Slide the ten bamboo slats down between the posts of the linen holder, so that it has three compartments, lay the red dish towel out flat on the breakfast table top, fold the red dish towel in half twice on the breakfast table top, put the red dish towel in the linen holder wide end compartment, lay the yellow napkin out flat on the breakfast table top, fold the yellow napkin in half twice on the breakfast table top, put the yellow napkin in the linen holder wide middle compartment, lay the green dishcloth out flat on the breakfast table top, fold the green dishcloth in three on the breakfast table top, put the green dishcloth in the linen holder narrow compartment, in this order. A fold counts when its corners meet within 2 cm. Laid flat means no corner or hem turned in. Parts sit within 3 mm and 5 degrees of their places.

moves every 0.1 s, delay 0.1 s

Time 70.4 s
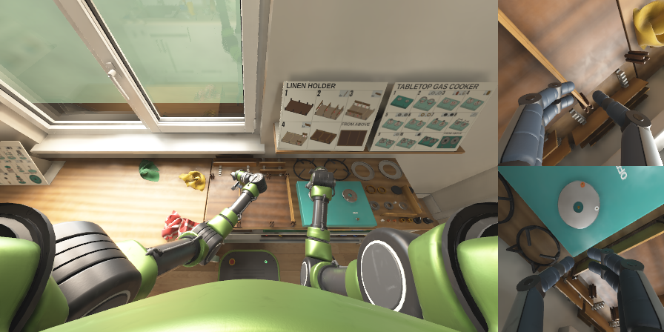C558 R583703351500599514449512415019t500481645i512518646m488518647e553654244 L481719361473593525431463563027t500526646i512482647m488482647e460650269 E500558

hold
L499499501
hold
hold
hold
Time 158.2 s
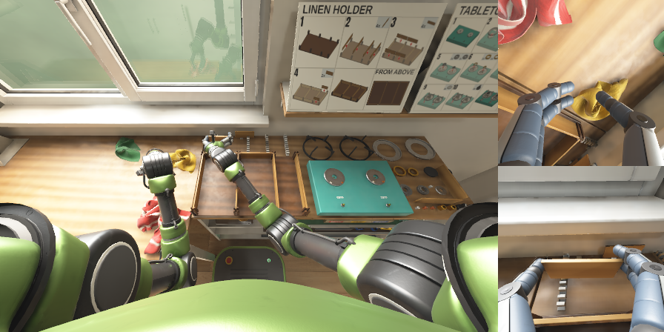C558 R460658393504539592600491499103t500438645i512555647m488563646e530646275 L408657344483597520439474575032t500531646i512482647m488482646e443654248 E500558

R525497497t500510501i500495501m500488502
R538497496499499500500t500511501m500487501
R548496495t500509501m500488501
R553496494t500506501i500501500m500489502
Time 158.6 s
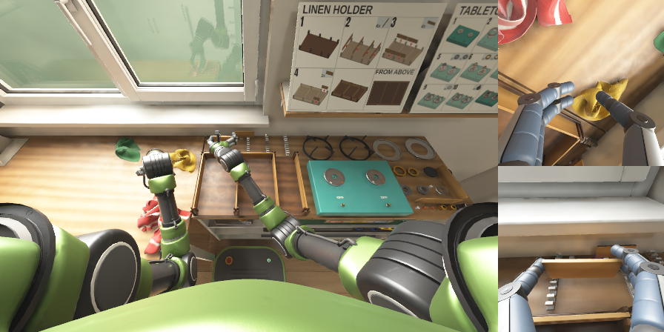C558 R466658393504539592600491500100t500440645i512552648m488563646e533648273 L408657343484597520439474575032t500531646i512482647m488482646e443654248 E500558

R555496493t500504501i500503500m500491502
R555497493t500503500i500504499
R555498493499500500500t500502500m500492501
R555498493t500504501m500490502
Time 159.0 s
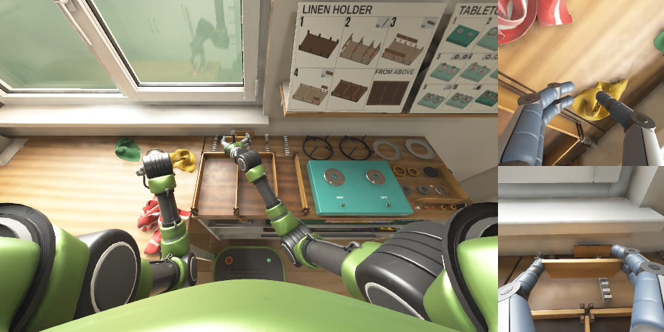C558 R485657391503540592600492501102t500439645i512554648m488563646e541651267 L408657344483597520439474575032t500531646i512482647m488482646e443654248 E500558

R555498492m500492501
R555498490500499500500t500504501i500501500m500493501
R554498489
R553498488499499500500t500506501i500499500m500491501
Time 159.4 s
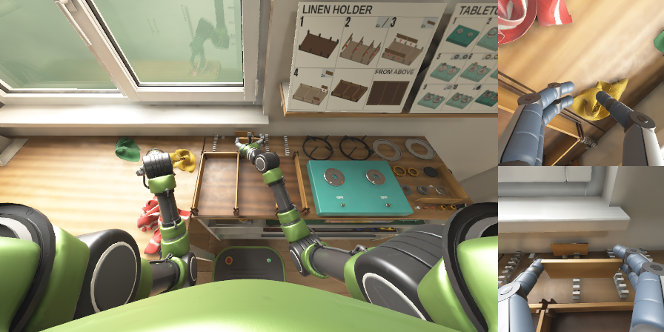C558 R502657389502541591600492502103t500438645i512555647m488562646e548653261 L408657344483597520439474575032t500531646i512482647m488482646e443654248 E500558

R552499488
R552501488t500507501i500498500m500490502
R552502487t500506501i500499500m500492502
R553502484499500500500t500505501i500501500
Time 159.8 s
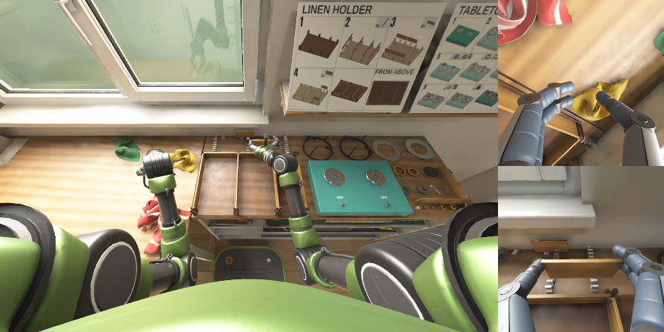C558 R518657385501542591600492503102t500439645i512554647m488562646e552654254 L408657344483597520439474575032t500531646i512482647m488482646e443654248 E500558

R553502484t500504501m500493501
R554503486t500503501
R550505490t500504501m500492501
R541505494500500500500t500506501i500499500m500491501
